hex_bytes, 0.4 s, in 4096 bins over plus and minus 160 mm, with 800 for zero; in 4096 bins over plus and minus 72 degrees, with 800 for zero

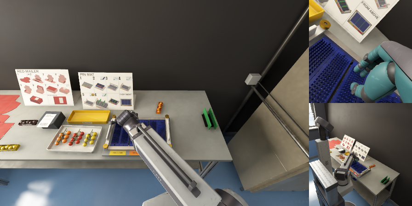R -158 720 508, 1 100 -1, -3 1 100, 19, tips 14 31 122, 24 65 123, 6 65 123, -9 31 78, -19 32 71. Base. Head 1 46. Camera 832, 0 72 70, 100 0 0

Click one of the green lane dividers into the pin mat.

61292B805807803633CAA800800800800800800800800800800800800800800800800800800800800
